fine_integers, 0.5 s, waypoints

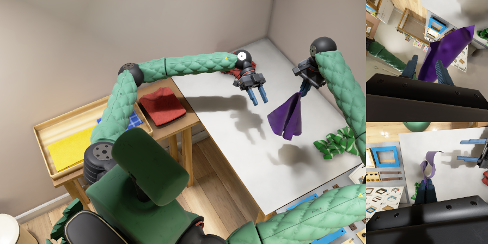R 804 -105 444, -17 3 -98, 18 98 0, 2. L 775 50 290, -43 -84 -33, 90 -36 -26, 44. Base. Camera -187 -426 1620, 41 40 -82, 67 -75 -4
80424,-10513,44384,-2692,-29560,-201,189,77470,5010,29017,17318,14240,-14624,4412,0,0,0

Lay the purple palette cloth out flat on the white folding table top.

80400,-10567,44416,-2689,-29565,-201,420,77380,1462,27470,19377,11509,-14342,3713,-3,1,-5
